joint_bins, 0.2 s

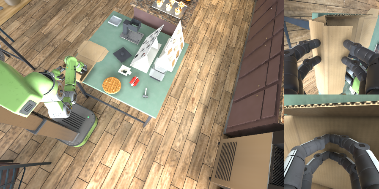R joints -31 -22 57 66 140 103 -2, 470 -2 774, 30 2 -95, -95 0 -30, 0, tips 18 -7 146, 18 2 144, -18 0 143, -18 -8 146. L joints -48 -41 9 134 122 86 25, 343 99 823, 69 1 -72, 72 1 69, 40, tips 19 28 146, 18 -28 146, -18 -28 147, -18 28 146. Torso joints 679. Base. Camera -22 -723 2064, 38 7 -92, 43 -89 11

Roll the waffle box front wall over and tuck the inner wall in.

128 128 128 128 128 128 128 1 128 128 128 128 128 128 128 128 128 128 128 128 130 129 128 127 129 127 126 80 128 128 128 128 128 128 128 128 128 128 128 128 128 128 128 128
